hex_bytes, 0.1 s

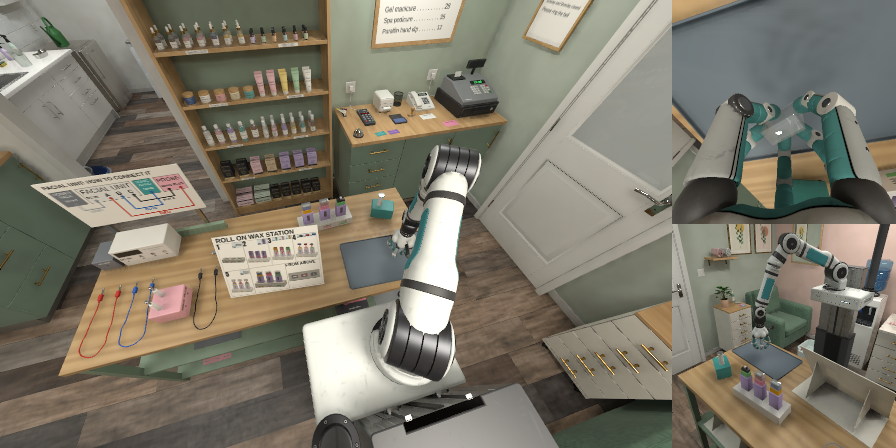R 304 942 557, 0 100 1, -56 -1 83, 24, tips 0 -21 144, 29 -8 147, 12 17 144, -11 16 144, -28 -8 147. Base. Head -14 53. Camera 1002, 0 80 60, 100 0 0

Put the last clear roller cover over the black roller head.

82886676781580C82EF0080080080080080080080080080080080080C8147FA7F5800800800800800
